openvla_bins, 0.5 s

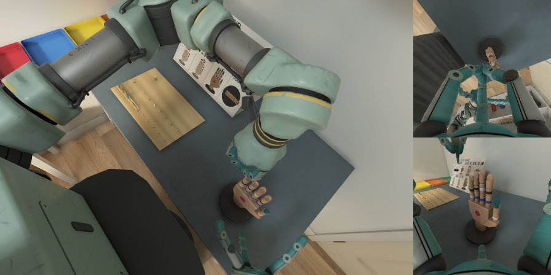R 119 224 496, 16 -87 48, 79 40 46, 142, tips 0 -109 127, 96 55 129, -96 55 129. L 86 62 454, -11 46 88, 74 -55 39, 0, tips 0 9 147, 7 -3 146, -6 -3 146. Base. Camera 690, 11 -46 -88

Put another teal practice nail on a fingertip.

128 128 128 128 128 128 255 128 128 128 128 128 128 128 128 128 141 146 138 128 128 128 0 128 127 128 128 128 128 127 128 128 128 128 128
